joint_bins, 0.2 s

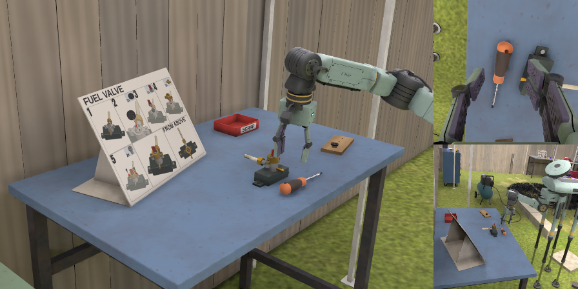R joints 0 108 -79 78 -80 106 -28, 673 359 120, 8 -4 -100, 95 32 6, 60. Torso joints 585. Base. Camera -177 1390 631, 70 -62 -35, -66 -75 3

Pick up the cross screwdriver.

129 126 129 120 132 127 143 116 128 128 128 128
